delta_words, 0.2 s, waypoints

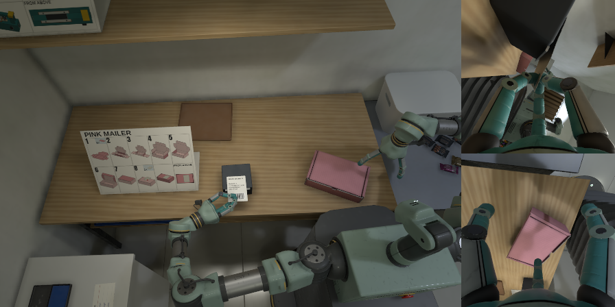R 532 1025 553, 1 100 4, -39 4 -92, 142, tips 0 -82 146, 71 41 147, -71 41 147. L -32 1102 439, 82 11 56, -44 -50 74, 0, tips 0 6 146, 5 -3 146, -5 -1 143. Base. Camera 1192, -3 86 50, 100 4 0

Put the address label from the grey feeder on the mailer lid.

R down 2 away 2 tipaway 0t500500500i500500500m500500500 L up 20 near 10 tipaway 0 open 21t500479486i474516478m520510484 B500500500
